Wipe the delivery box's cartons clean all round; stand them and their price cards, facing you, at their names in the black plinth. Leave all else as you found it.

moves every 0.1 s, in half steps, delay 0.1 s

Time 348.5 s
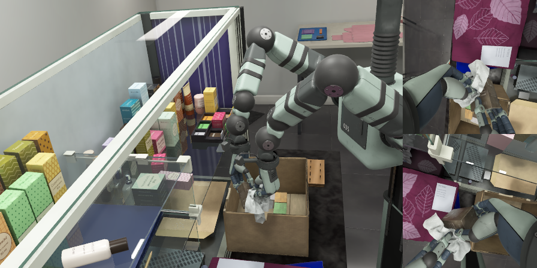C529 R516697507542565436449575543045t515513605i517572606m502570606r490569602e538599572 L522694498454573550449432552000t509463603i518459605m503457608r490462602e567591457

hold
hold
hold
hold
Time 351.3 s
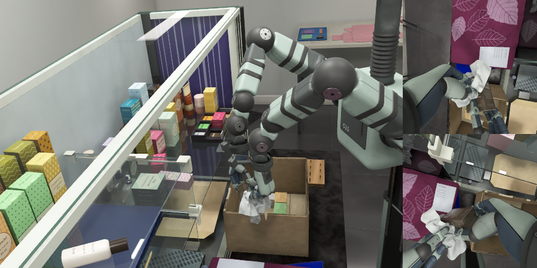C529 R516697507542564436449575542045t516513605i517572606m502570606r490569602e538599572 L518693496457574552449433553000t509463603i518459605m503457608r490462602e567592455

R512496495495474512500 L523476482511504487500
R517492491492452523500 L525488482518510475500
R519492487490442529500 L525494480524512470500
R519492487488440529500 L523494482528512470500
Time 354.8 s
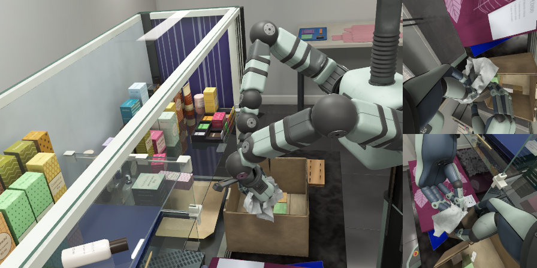C529 R525695503554579472418543463045t516513605i516572606m503569606r489568602e541595573 L523691496499551586435435538000t509463603i518459605m503457608r490462602e562606438

hold
hold
L495522490
L495542480
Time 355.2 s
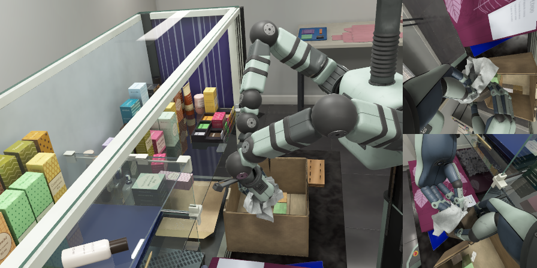C529 R525695503554579472418543463045t516513605i516572606m503569606r489568602e541595573 L523692495499551586435435538000t509463603i518459605m503457608r490462602e561607438

L515528489
L538504501
L553492508
L549492508
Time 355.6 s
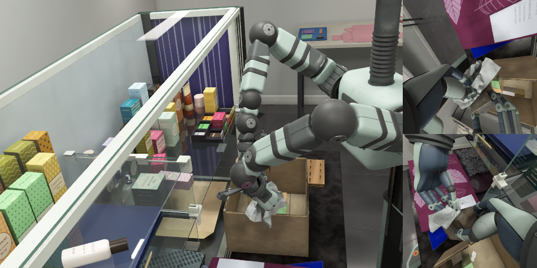C529 R525695503554579472418543463045t515513605i516572606m503569606r489568602e541595573 L529696493499551586435435538000t509463603i518459605m503457608r490462602e562606435

L516502501
L481514493
L465522489
L469518490
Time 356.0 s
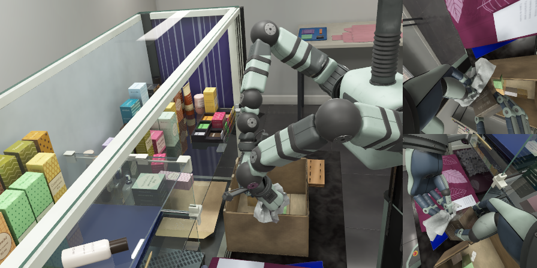C529 R525695503554579472418543463045t515513605i516572606m503569606r489568602e541595572 L527698492499551586435435538000t509463603i518459605m503457608r490462602e561609436

L494496502
L517472517
L530462524
L526466524
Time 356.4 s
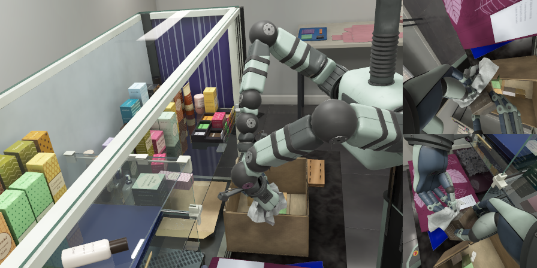C529 R525695503554579472418543463045t515513605i516572606m503569606r489568602e541595573 L528694494499551586435435538000t509463603i518459605m503457608r490462602e562606436

L495482514
L466500502
L452508498
L456508495
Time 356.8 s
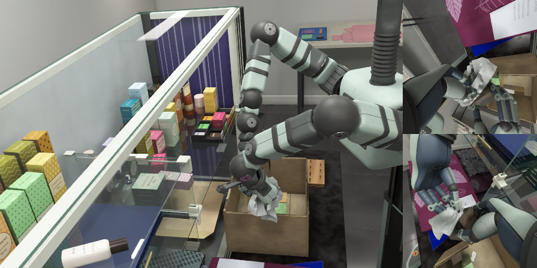C529 R525695503554579472418543463045t515513605i516572606m503569606r489569602e541595573 L523693495499551586435435538000t509463603i518459605m503457608r490462602e561607438

L475496486500500500500
R508496499500496504500 L498486474502500500500
R520490495497472520500 L528496466518502497500
R529486488493446539500 L549514462534504494500
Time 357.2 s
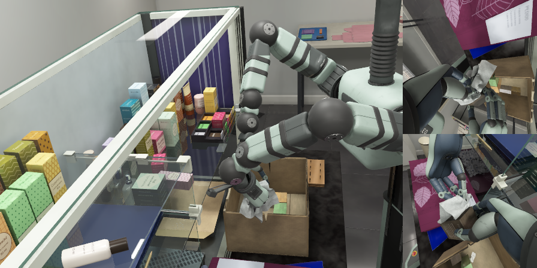C529 R526694503551582476419537455045t516513605i516572606m503569606r489568602e542594572 L521692491501546589434434535000t509463603i518459605m503457608r490462602e561609435

R533484486491434545500 L555524460540506495500
R535484487491432547500 L554524466538510501500
R535486489491434547500 L541518489536516505500
R536486493491434547500 L527512510535518509500
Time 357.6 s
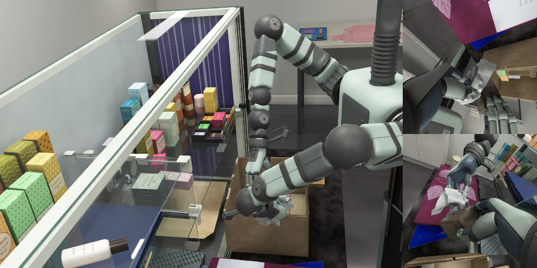C529 R533691500527596491445508417045t516513605i516572606m503569606r489568602e545590571 L532696484509519598436426520000t509463603i518459605m503457608r490462602e565618422

R536486495491432545500 L513506513533522514500
R532486496491436543500 L507500510527522516500
R520490499494462527500 L504498504515514511500
hold
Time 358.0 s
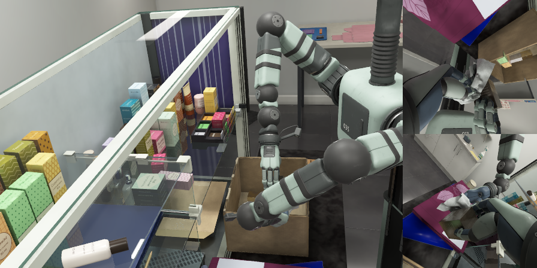C529 R538689499502600491484492402045t516513605i516572606m503569606r489568602e547589572 L534696486522501598446417513000t509463603i518459605m503457608r490462602e564623421

R504500500500498500500
R502500500
hold
hold
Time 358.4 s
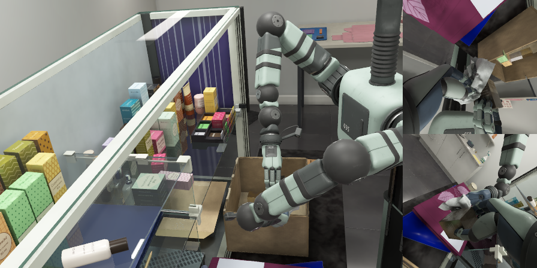C529 R538689499502600492485492401045t516513605i516572606m503569606r489568602e547589572 L534696486522501598446417513000t509463603i518459605m503457608r490462602e564623421

hold
hold
hold
L502500506
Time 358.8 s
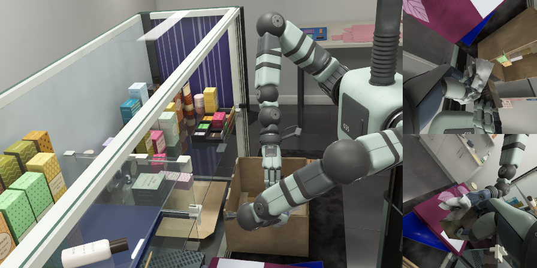C529 R538689499502600492485492401045t516513605i516572606m503569606r489568602e547589572 L534696486522501598446417513000t509463603i518459605m503457608r490462602e564623421

L505500508
L505498510
L505498512
Rt499532490i501487499m501480495r500496500 L505498512
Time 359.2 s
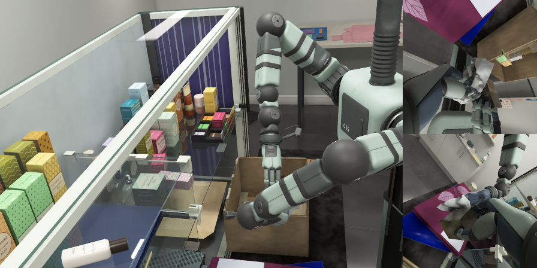C529 R538689499502600492485492401045t516513605i516572606m503569606r489568602e547589572 L535696487522501598446417513000t509463603i518459605m503457608r490462602e563623422

L505500512
L505500512
L505498512
R502498502t500534490r500495499 L502498500
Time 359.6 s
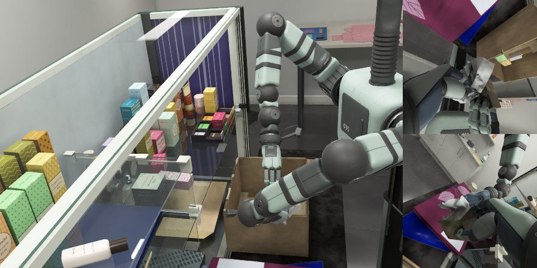C529 R538689499502600492485492401045t516511605i517570606m503568606r489567602e547589572 L535696489522501598446417513000t509463603i518459605m503457608r490462602e563623422

R502498500 L502498498
hold
hold
hold
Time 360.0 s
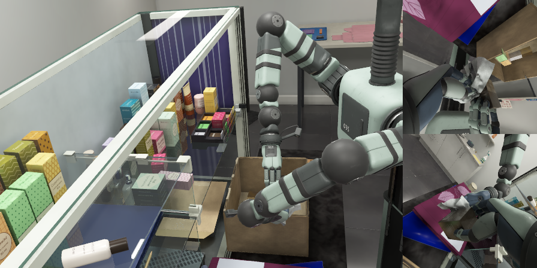C529 R538689499502600492485492401045t516511605i517570606m503567606r489566602e547589572 L535696489522501598446417513000t509463603i518459605m503457608r490462602e563623422

hold
hold
hold
hold
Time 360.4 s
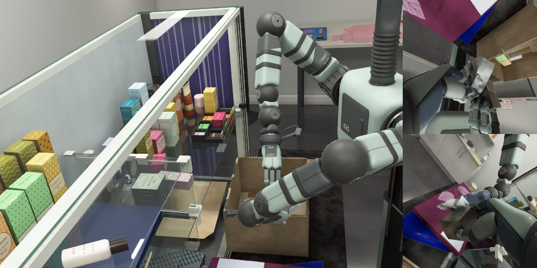C529 R538689499502600492485492401045t516511605i517570606m503567606r489566602e547589572 L535696489522501598446417513000t509463603i518459605m503457608r490462602e563623422

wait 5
L486510507
L477518512
L500512506
L530500498502500500500
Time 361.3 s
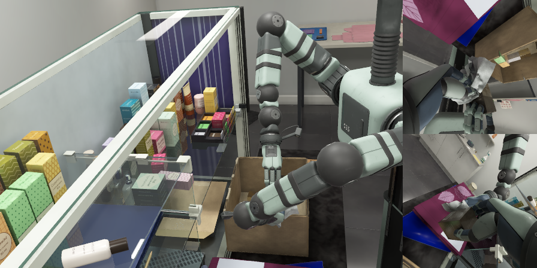C529 R538689499502600492485492401045t516511605i517570606m503567606r489566602e547589572 L533699490522501598446417513000t509463603i518459605m503457608r490462602e561626424

L544494493
L542494493500500500500
L512500501
L479506510
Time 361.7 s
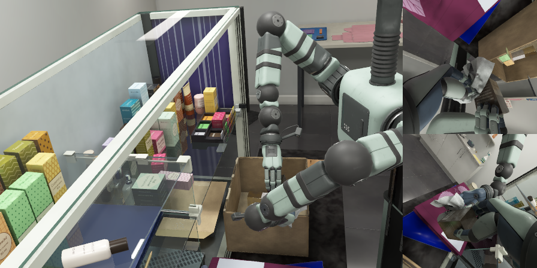C529 R538689499502600492485492401045t516511605i517570606m503567606r489566602e547589572 L539698488521500598446417512000t509463603i518459605m503457608r490462602e564624421

L461510515
L465508515
L496498506
L528486498
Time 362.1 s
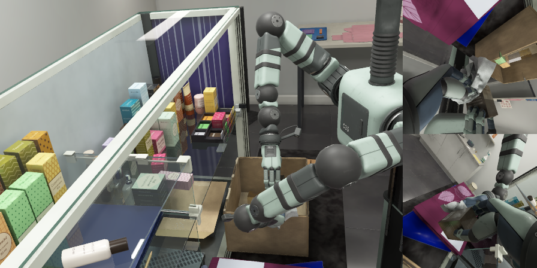C529 R538689499502600492485492401045t517511605i517570606m503567606r489566602e547589572 L533700490522500598445417512000t509463603i518459605m503457608r490462602e561627423

L542480493
L538480495
L508488501
L475498510
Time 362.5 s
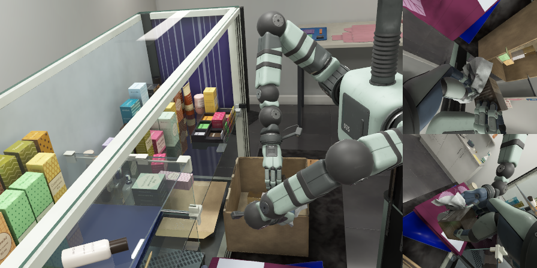C529 R538689499502600492485492401045t516511605i517570606m503567606r489566602e547589572 L539697488521500598445417512000t509463603i518459605m503457608r490462602e564623420

L459502515
L461502511
L475500492
R506498502500496502500 L488498475504502504500
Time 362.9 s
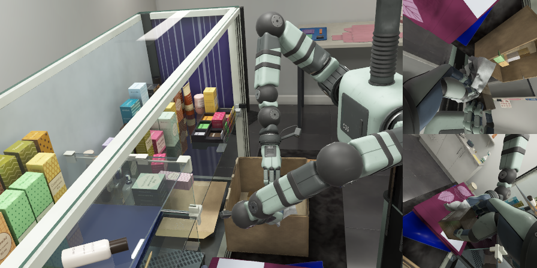C529 R538689499502600491485492401045t517511605i517570606m503567606r489566602e547589572 L530697489522500598445417512000t509463603i518459605m503457608r490462602e561626424

R512500503503480512500 L495502484526516520500
R517504507504462522500 L496508502547534539500
R517506509504452526500 L495508510552542550500
R517506511504452526500 L495502512546544557500
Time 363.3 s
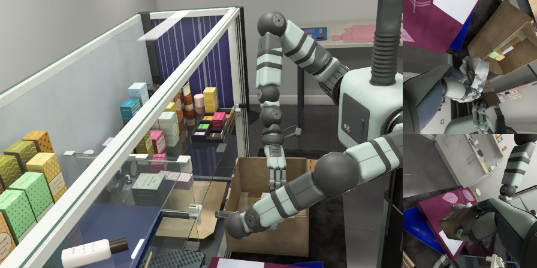C529 R540690500490599493511494401045t517511605i517570606m503567606r489566602e547588571 L530698487545481587469405495000t509463603i518459605m503456608r490462602e558635426

R519504513504452526500 L504482522539546561500t507474486
R521504513504452526500 L514462531531548564500
R521504511504452526500 L519454535521548567500
R519504511504456524500 L516456531513544563500
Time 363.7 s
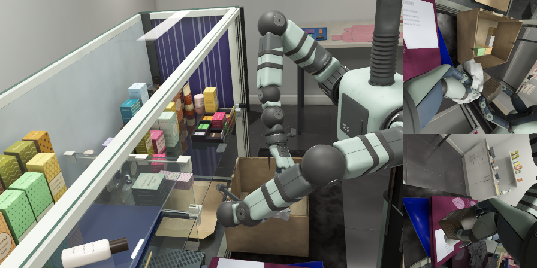C529 R543692502474596489547503412045t517511605i517570606m503567606r489566602e548587569 L532692492579493560511404475000t509462603i518459605m503456608r490462602e555627435

R511502507503472516500 L509470517507528540500
L504490506
L502500500500500502500
hold
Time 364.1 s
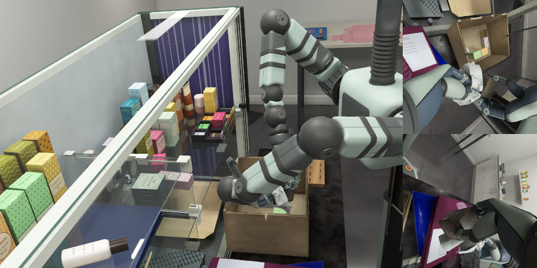C529 R544692503469594487557508418045t517511605i517570606m503567606r489566602e549586568 L534689494586507550525408470000t509462603i518459605m503456608r490462602e555619440

hold
hold
hold
hold
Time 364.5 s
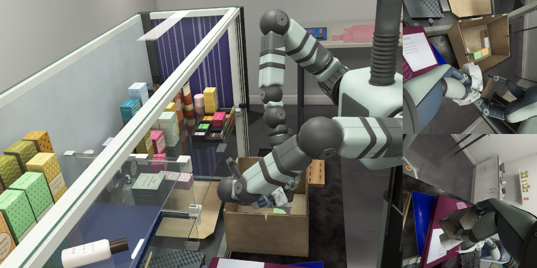C529 R544692503469594487557508418045t517511605i517570606m503567606r489566602e549586568 L534689494586507550525408470000t509462603i518459605m503456608r490462602e555619440

hold
hold
hold
L506498504
L510500505
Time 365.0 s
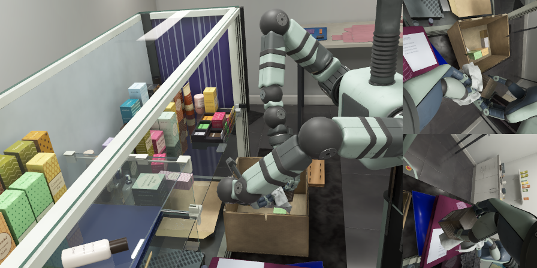C529 R544692503469594487557508418045t517511605i517570606m503567606r489566602e549586568 L534689494586507551525408470000t509462603i518459605m503456608r490462602e555619440

L512500505
L510500505
L510500505
L513500507
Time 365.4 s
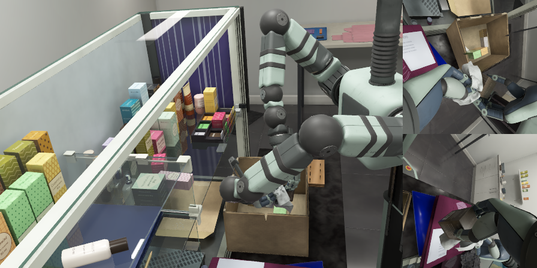C529 R544692503469594487557508418045t517511605i517570606m503567606r489566602e549586568 L536689495586507550525408470000t509462603i518459605m503456608r490462602e555617440

L513500507
R502498500 L502498500
hold
L502500500
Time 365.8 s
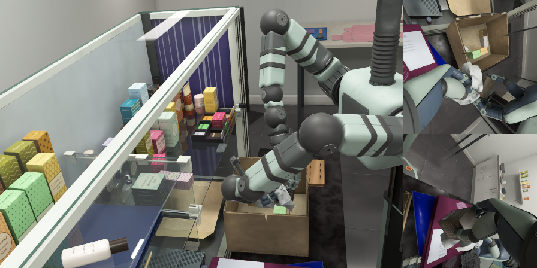C529 R544692503469594487557508418045t517511605i517570606m503567606r489566602e549586568 L536689496586507550525408470000t509462603i518459605m503456608r490462602e555617440

hold
hold
hold
hold
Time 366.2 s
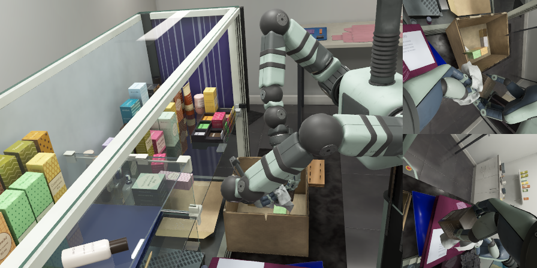C529 R544692503469594487557508418045t517511605i517570606m503567606r489566602e549586568 L536689496586507550525408470000t509462603i518459605m503456608r490462602e555617440

hold
hold
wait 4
L502502502
L500522504
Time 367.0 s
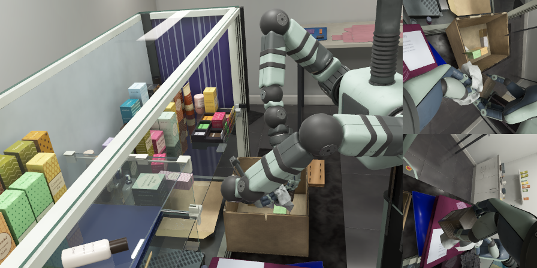C529 R544692503469594487557508418045t517511605i517570606m503567606r489566602e549586568 L536690496586507550525408470000t509462603i518459605m503456608r490462602e555617440

L498542506
L497550508
L497544508
L501506508500500500500
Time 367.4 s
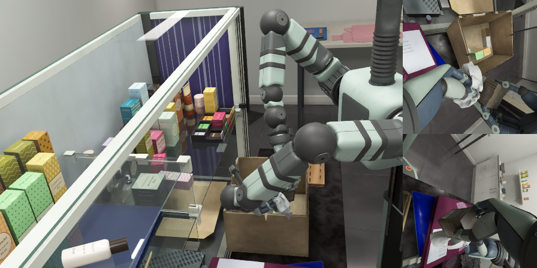C529 R544692503469594487557508418045t517511605i517570606m503567606r489566602e549586568 L535700497586506550525408470000t509462603i518459605m503456608r490462602e552625443

L507466508
L508448505
L508454505
L503490508
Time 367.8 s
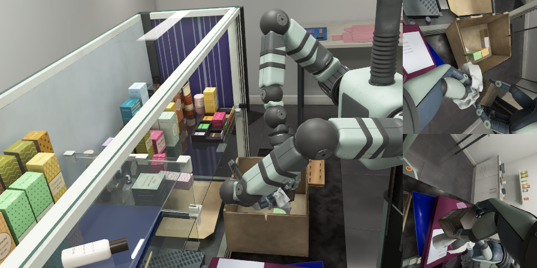C529 R545692503469594487557508418045t517511605i517570606m503567606r489566602e549586568 L535691498586507550525408470000t509462603i518459605m503456608r490462602e554619442

L497530508
R498500500 L492550507
L494544506
L500508506
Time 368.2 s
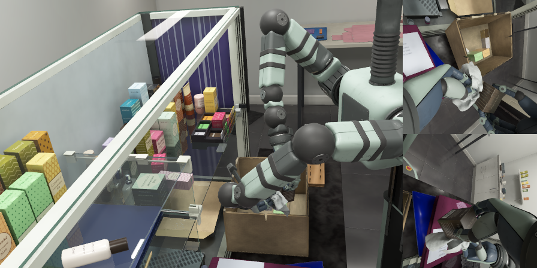C529 R544692503469594487557508418045t518511605i517570606m503567606r489566602e549586568 L533699500586506550524408470000t509462603i518459605m503456608r490462602e552626444

L506468506
L508448505
L506448504
L490466495
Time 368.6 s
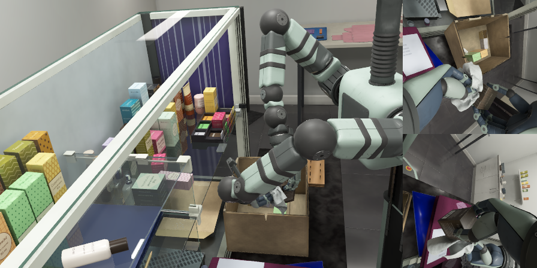C529 R545692503469594487557508418045t518511605i517570606m503567606r489566602e549586568 L534690500586507550525408470000t509462603i518459605m503456608r490462602e554620443

L473486484
L464494479
L466494480
L483496487
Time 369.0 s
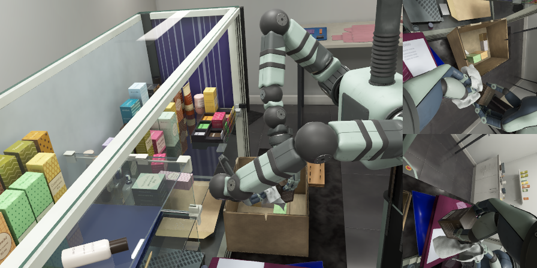C529 R544692503469594487557508418045t517511605i517570606m503567606r489566602e549586568 L526688497586506550524408470000t509462603i518459605m503456608r490462602e553624441

hold
L504498502
hold
hold
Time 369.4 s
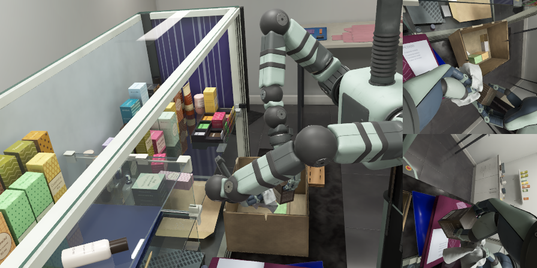C529 R544692503469594487557508418045t517511605i517570606m503567606r489566602e549586568 L526688496586506550525408470000t509462603i518459605m503456608r490462602e553625441

hold
hold
hold
hold
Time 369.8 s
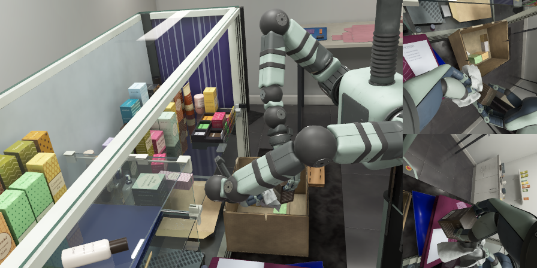C529 R544692503469594487557508418045t517511605i517570606m503567606r489566602e549586568 L526688496586506550524408470000t509462603i518459605m503456608r490462602e553625441

hold
hold
hold
hold
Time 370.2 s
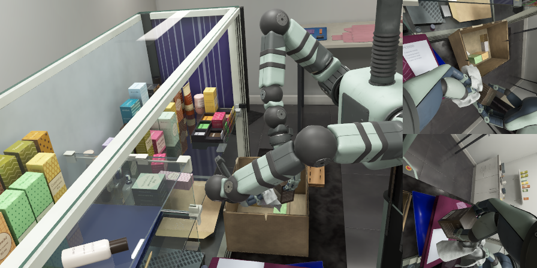C529 R544692503469594487557508418045t517511605i517570606m503567606r489566602e549586568 L526688496586506550525408470000t509462603i518459605m503456608r490462602e553625441

hold
hold
hold
hold
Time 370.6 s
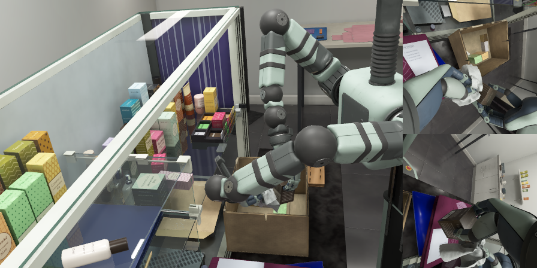C529 R544692503469594487557508418045t517511605i517570606m503567606r489566602e549586568 L526688496586506550525408470000t509462603i518459605m503456608r490462602e553625441

hold
hold
Rt497535490i500488499m501481495
hold
